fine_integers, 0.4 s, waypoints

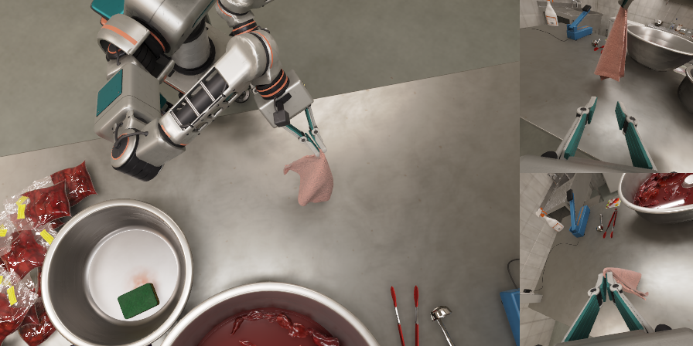R 695 -274 332, 69 -6 -72, -42 -85 -33, 2. L 516 -173 174, 73 -43 -53, -50 -86 0, 42. Camera 748 -588 1219, -14 21 -97, 83 55 0
69484,-27405,33211,-26629,8006,-11060,230,51645,-17294,17425,24600,-6634,13618,4214

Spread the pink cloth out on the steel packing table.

70133,-22601,32890,-24097,11192,-9844,0,51631,-17277,17429,24592,-6637,13615,4212
